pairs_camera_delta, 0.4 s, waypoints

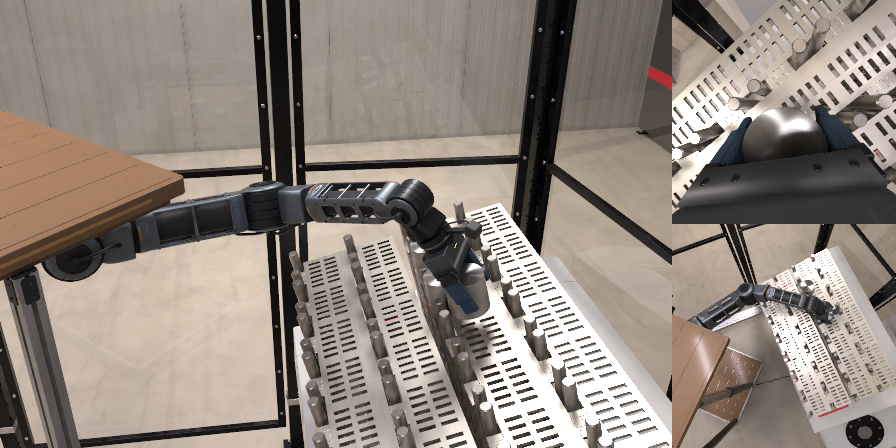R 270 131 1383, 59 76 27, -37 55 -75, 84. Camera 2007, -1 -88 -47

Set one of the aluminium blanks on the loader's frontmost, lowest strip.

position x=-7 y=-24 z=-14 rotation rx=+0.1 ry=+0.1 rz=-0.1 grip=-10
